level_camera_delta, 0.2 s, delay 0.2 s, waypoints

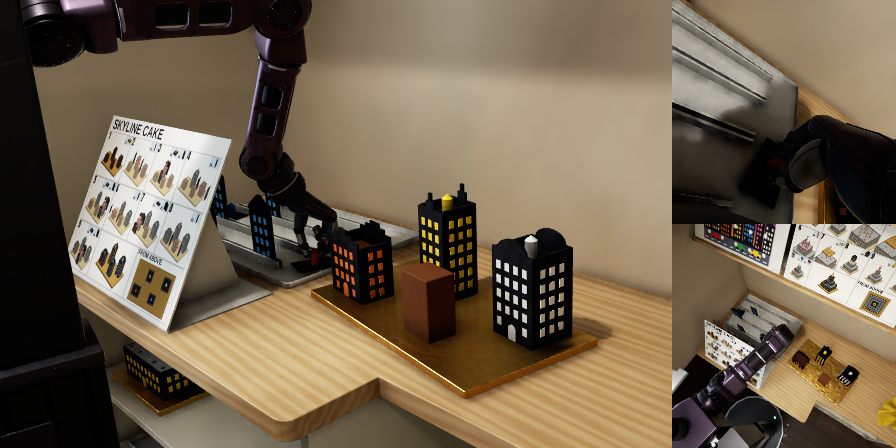R -70 453 1254, -8 100 -3, 94 9 34, 11, tips 12 25 105, 20 48 106, 5 49 105, -9 34 54, -18 33 49. Base. Camera 486, -2 31 95, 100 8 0

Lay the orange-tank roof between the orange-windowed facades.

R500442500500514499489t500503499i499498499m500500500r500500501l500500500 B500499500
